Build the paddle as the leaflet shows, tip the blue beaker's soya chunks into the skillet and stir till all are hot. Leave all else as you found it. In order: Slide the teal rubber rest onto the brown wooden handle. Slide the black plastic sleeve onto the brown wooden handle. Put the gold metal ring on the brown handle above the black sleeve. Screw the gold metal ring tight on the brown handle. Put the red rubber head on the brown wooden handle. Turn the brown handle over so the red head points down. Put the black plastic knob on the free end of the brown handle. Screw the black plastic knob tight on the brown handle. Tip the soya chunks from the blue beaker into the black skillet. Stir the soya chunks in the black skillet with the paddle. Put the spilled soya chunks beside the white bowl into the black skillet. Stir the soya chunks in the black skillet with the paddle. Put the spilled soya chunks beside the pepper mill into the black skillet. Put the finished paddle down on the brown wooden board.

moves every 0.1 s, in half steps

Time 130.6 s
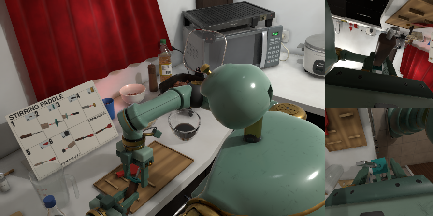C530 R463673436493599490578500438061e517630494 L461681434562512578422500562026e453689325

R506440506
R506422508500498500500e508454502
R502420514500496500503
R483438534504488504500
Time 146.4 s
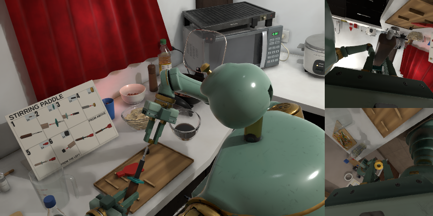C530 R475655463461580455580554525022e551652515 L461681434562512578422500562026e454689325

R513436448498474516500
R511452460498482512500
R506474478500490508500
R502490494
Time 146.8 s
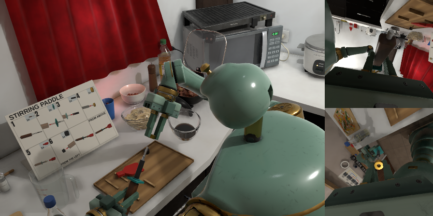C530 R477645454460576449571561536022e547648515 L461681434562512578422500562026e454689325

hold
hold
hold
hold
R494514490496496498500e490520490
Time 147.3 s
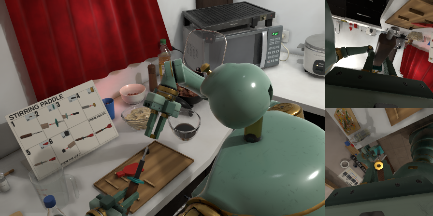C530 R477645454460576449570561536022e547648515 L461681434562512578422500562026e454689325

R486526480492494496500e482532482
R484526478
R490522482498498500500
R494518484
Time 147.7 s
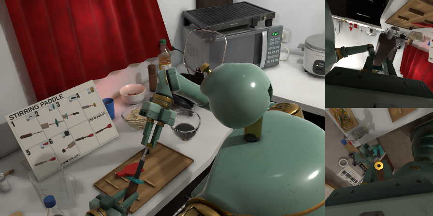C530 R474651450463575445570561536022e543654512 L461681434562512578422500562026e454689325

R492520486
R488522484502502500500
R486526482504502502500
R488526480504504502500
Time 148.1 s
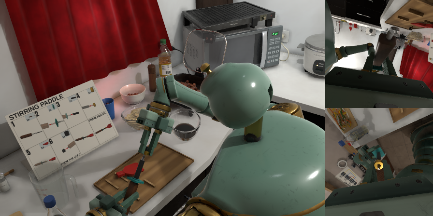C530 R471656446462575447570561536022e541657509 L461681434561512578421500562026e454689325

R490524482502504502500
R494514488502502502500
hold
hold
hold
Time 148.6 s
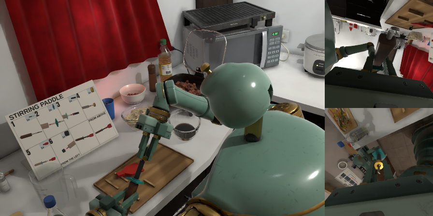C530 R470658444460576448570562536022e540659508 L461681433561512578422500562026e454689325

R500502498484534476500
R500502498465568451500e506478512
R500502500457582441500
R500500500457584441500
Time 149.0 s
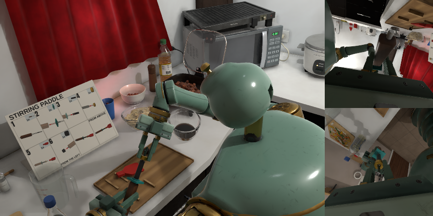C530 R470658444461575448588547501022e542656510 L461681433562512578422500562026e454688325

R500500498457584441500
R500500498457584441500
R500502498457582441500e506474512
R502502498457582441500
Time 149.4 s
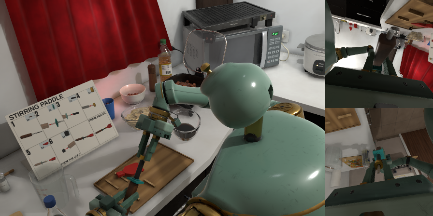C530 R470658444460576448573491432022e544649513 L461681433561512578421500562026e454689325

R502500498457582441500
R502500498457582441500
R502500498455582443500
R500500498455582443500
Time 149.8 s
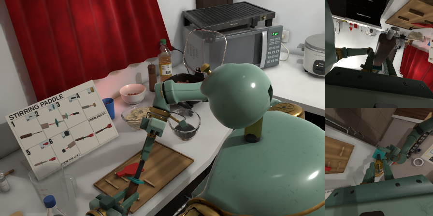C530 R470658445460576448508446416022e546642516 L461681433562512578422500562026e453689325

R500500496457582441500
R500500496455582441500e502474502
R500500496455582443500
R502500498455582443500
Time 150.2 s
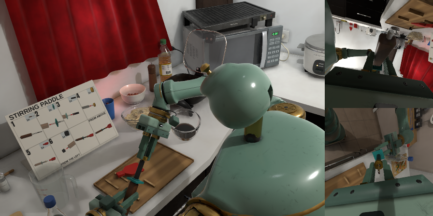C530 R470658445460576448438436454022e548635517 L461681433562512578422500562026e454689325

R502500496455582443500
R500500496459576445515
R500500496473550464500
R500498498490516488500
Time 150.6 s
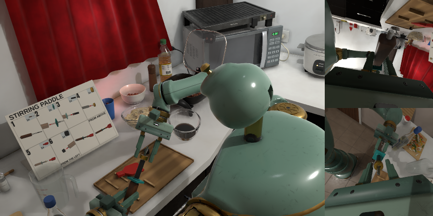C530 R470658444461576448409459508037e549629517 L461681434562512578422500562026e454689325

R502498500512472520500
R502498500533438543500
R500500500541424553500
R500500500541422555500
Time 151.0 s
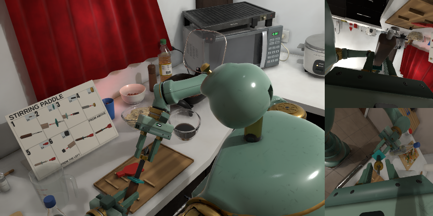C530 R470658444461576448425441471037e548633517 L461681434562512578422500562026e454689325

R500500500541422555500
R502500500541422555500
R502500500541422555500
R502500500541422555500
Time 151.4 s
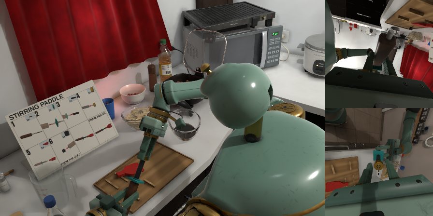C530 R470658444461576448484438423037e547640516 L461681434562512578422500562026e454689325

R500500500541422553500e490534490
R500500498541422553500
R500500498541422555500
R502500500543422555500
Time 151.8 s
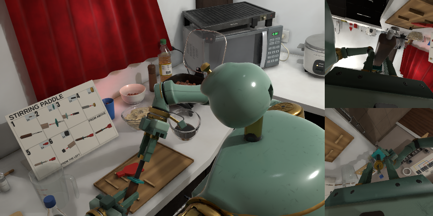C530 R470658444461576447552471420037e545647514 L461681434562512578422500562026e454688325

R502500500543422555500
R500500500541422555500
R500500500541422555500e490534486
R502500500541422555500
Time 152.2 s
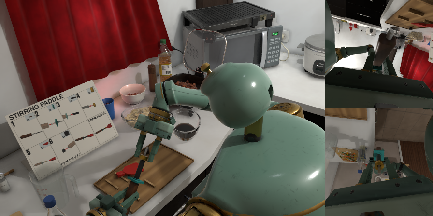C530 R470658444461576448590522463037e543653512 L461681434562512578422500562026e454689325

R502500498541422553500
R500500498541422553500
R500500500541422555500e486530480
R502500500541422555500
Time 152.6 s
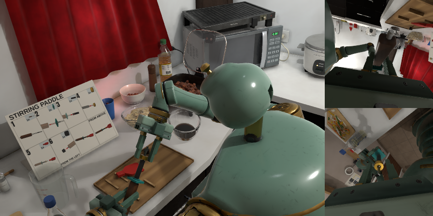C530 R470658444461576448576559528037e540659508 L461681434562512578422500562026e454689325

R502500500541422555500
R500498498541422555500e486528476
R500500498541422553500
R500500498541422553500
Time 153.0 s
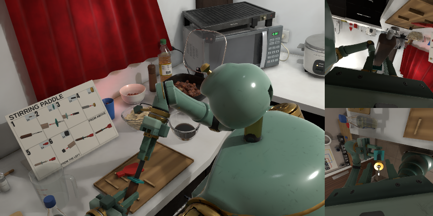C530 R470658444461576448517562577037e537665503 L461681434562512578422500562026e453689325

R502500500541422555500
R502500500541422555500e487528470
R502500498541422555500
R500500498541422553500
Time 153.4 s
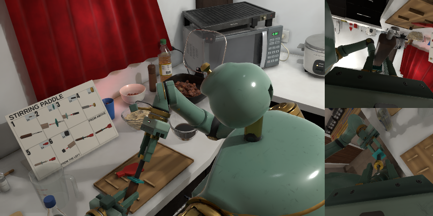C530 R470658444460576448449529581037e535670498 L461681434562512578422500562026e454688325

R500500500541422553500e483522470
R500500500539426551463
R502500498525452534500
R502498498510480514500
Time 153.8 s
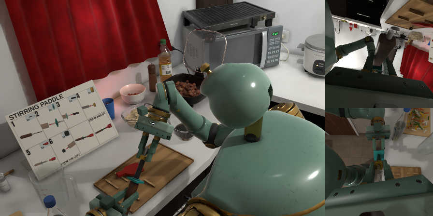C530 R470658444460576448413487547023e532674492 L461681434562512578422500562026e454689325

R502500500502494504500
R500500500500498500500
hold
hold
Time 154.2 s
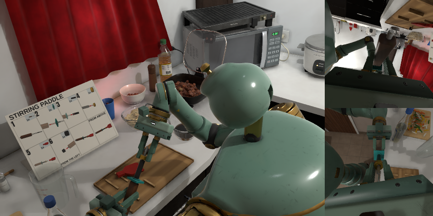C530 R470658444461576448412485544022e532675492 L461681434561512578421500562026e454689325

hold
hold
R502500500484532476500
R502500500467566455500e510484524
R502498500459578447500
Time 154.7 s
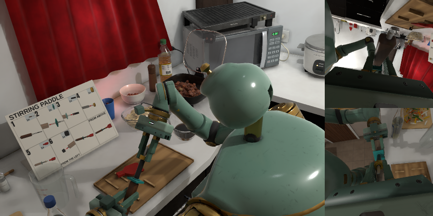C530 R470658444461576448424505565022e533673495 L461681434562512578422500562026e454689325

R500498500459580445500
R500498498459578445500
R502498500461578447500e512476526
R502498500461578447500
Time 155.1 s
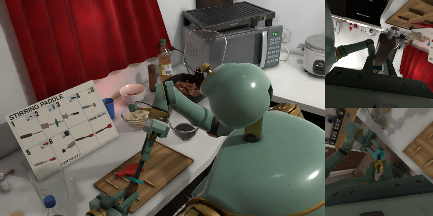C530 R470658444461576448483550585022e536668501 L461681434561512578421500562026e454689325

R500500500459578445500
R500498500459580445500
R502498500461578445500e510472520
R502498500461578445500
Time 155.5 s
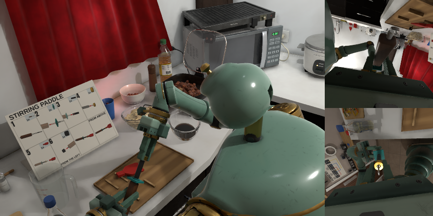C530 R470658444461576448551565556022e539662506 L461681434561512578421500562026e454689325

R500500500459578445500
R502500502459578445500
R502498502461578445500
R502498500461578445500e506472514
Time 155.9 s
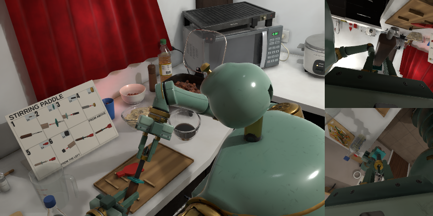C530 R470658444460575448590543494022e542655510 L461681434561512578421500562026e454689325

R502498500459578445500
R502500500459578445500
R502498500459578443500
R502498500459578443500
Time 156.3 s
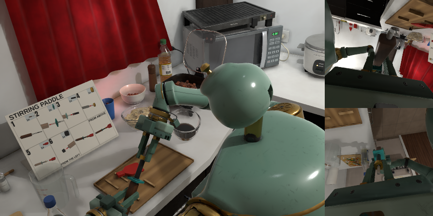C530 R469658444460575448576496435022e544649513 L461681434561513578421500562026e453689325

R502498500459576445500
R502498500459576445500
R504498500459578445500e508474508
R504498498457578445500
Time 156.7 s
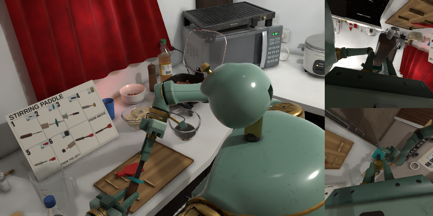C530 R469659444460576448518451414022e546643515 L461681434562512578422500562026e454689325

R502498498457576445500
R502498498457576445500
R502498498457578445500
R502496498457578445500
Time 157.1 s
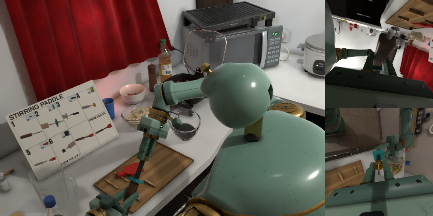C530 R469659444460576449449435444022e547636516 L461681434562512578422500562026e454688325

R502496498457576445500
R502496498457576445500
R502496498461572449515
R502498500473548466500
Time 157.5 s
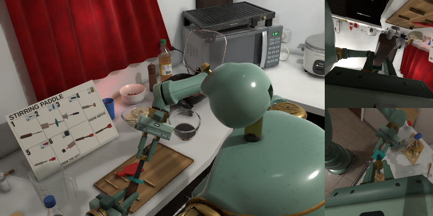C530 R469659444461576448410456503022e548629517 L461681434562511578422500562026e454689325

R502498500490516490500
R502500500514472520500
R502500500533438543500
R500500500541424553500
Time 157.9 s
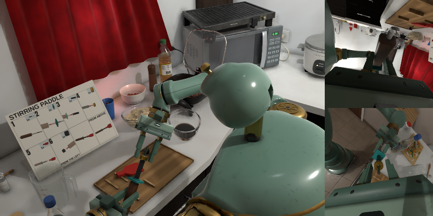C530 R470658444461576448413451495037e549631517 L461681434562512578422500562026e454689325

R500500500541422555500
R500500500541422555500e490538494
R502500500541422555500
R502500498541422553500
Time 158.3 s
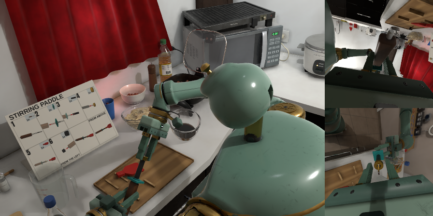C530 R470658444460575448467435432037e547639516 L461681434562512578422500562026e454689325

R500500498541422553500
R500500500541422555500
R502500500541422555500
R502500500543422555500
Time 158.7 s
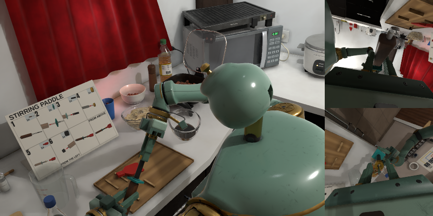C530 R470658444461575447537460416037e545645515 L461681434562512578422500562026e454689325

R500500498543422555500
R500500498541422555500e488534486
R500500500541422553500
R502500500541422553500
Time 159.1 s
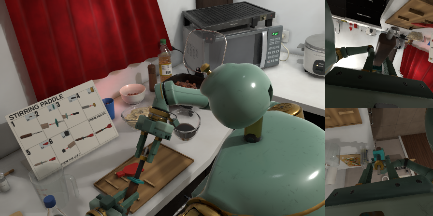C530 R470659444461576448585509449037e543651512 L461681434562512578422500562026e454689325

R502498500541422555500
R502500500541422555500
R500500498541422555500e488532480
R500500498541422555500
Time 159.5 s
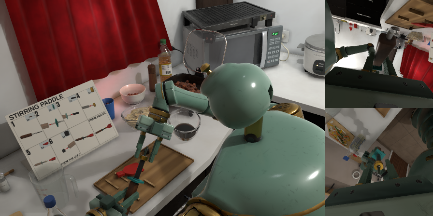C530 R470658444461576448585552512037e541657509 L461681434562512578422500562026e454689325

R500500500541422555500
R502500500543422555500e488528480
R502500500541422553500
R500500498541422553500
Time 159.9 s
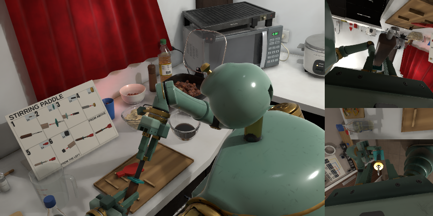C530 R470658444461576448535565568037e538663505 L461681434562512578422500562026e454689325

R500500498541422555500e486528474
R502500500541422555500
R502500500541422553500
R500500500541422553500e485526470
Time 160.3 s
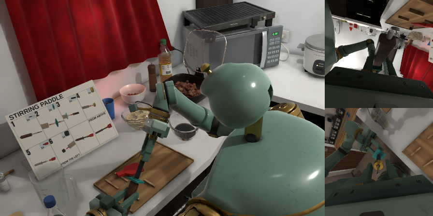C530 R470658444461576448473545585037e536669500 L461681434562512578422500562026e454689325

R500500498541420555500
R500500498541420555500
R502500500539428551463
R502500500525452534500
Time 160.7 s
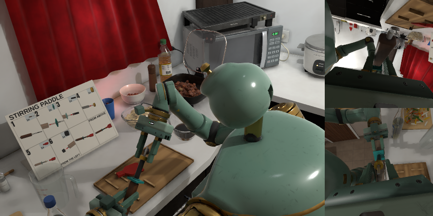C530 R470658444461576448419498558037e533674494 L461681434562512578422500562026e454689325

R502500498510480514500
R500500498e496504492
R500500498500498500500
hold
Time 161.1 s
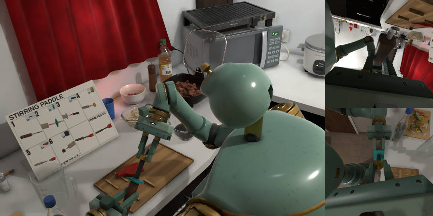C530 R470658444460576448412485545023e532675492 L461681433562512578422500562026e454689325

hold
hold
hold
R502500500484532476500
R502500500465566455500
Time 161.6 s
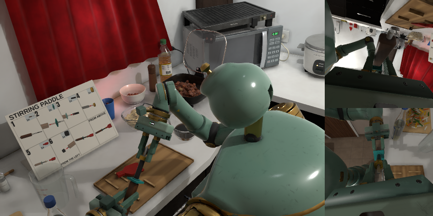C530 R470659444461576448419499559023e533674493 L461681433561512578421500562026e454689325

R502498500459578445500e513478530
R500498498459578445500
R500500498461578445500
R500498500459578445500
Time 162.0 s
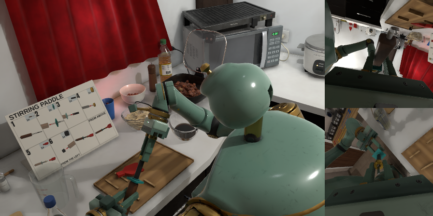C530 R470659444461576448474545585023e536668500 L461681434561512578421500562026e454689325

R502498500459578447500e512478524
R502500500459578447500
R500500500459578445500
R500498500459578445500e510472520
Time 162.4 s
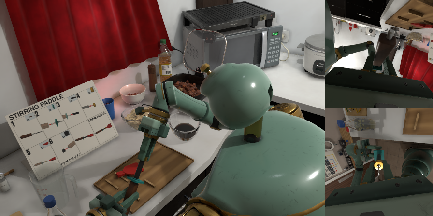C530 R470659444461575447544566561022e539663505 L461681434561513578421500562026e453689325

R502498500461578445500
R502498500461578445500
R502500500459580445500
R500500500459578445500e510474516
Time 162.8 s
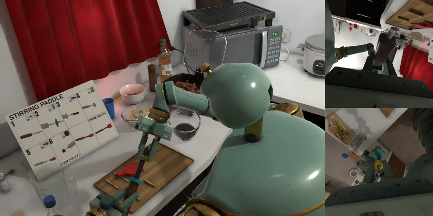C530 R470658444460575448588548502022e541657509 L461681434561513578421500562026e454689325

R500500500459578445500
R502498500459578445500
R502498500459578445500
R502498500459578443500e506472510
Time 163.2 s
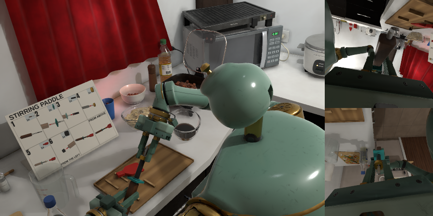C530 R469658444460575448581502441022e543651513 L461681434561513578421500562026e453689325

R502500500459576443500
R502500500459576445500
R502498500459578445500
R504498500459578445500
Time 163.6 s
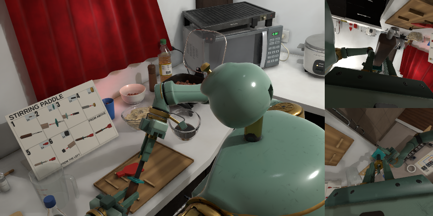C530 R469659444460576448535461415022e545644515 L461681434561513578421500562026e454688325

R504498498457576445500
R502498498457576445500
R502498498457578445500
R502498498457578445500
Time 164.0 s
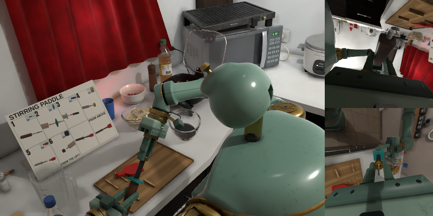C530 R469659444460576449457435437022e547637516 L461681434562512578422500562026e454688325

R502498498457576445500
R502496498457576445500e506474504
R502496498457578445500
R502498498461572449515
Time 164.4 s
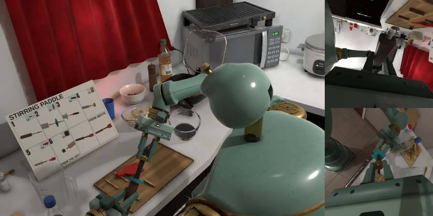C530 R469659444461576449412452496022e548631517 L461681434562512578422500562026e454689325

R502498500473548466500
R502498500490516490500
R502498500512472520500
R500500500533438543500
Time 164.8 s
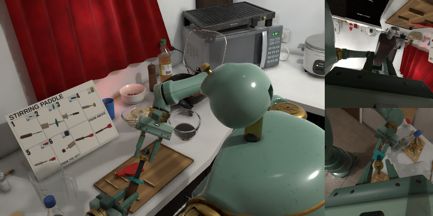C530 R470658444461575448413451495037e549630517 L461681434562512578422500562026e454689325

R500500500541424553500
R500500500541422555500
R502500500541422555500
R502500500543422555500
